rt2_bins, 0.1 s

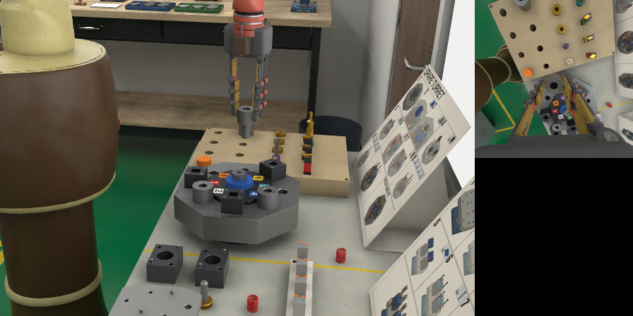R 461 -263 154, 0 1 -100, 79 -61 0, 39. Base. Camera 118 -1421 572, 25 88 -41, 96 -26 2

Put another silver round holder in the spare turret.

0 131 105 128 128 128 128 201 128 128 128
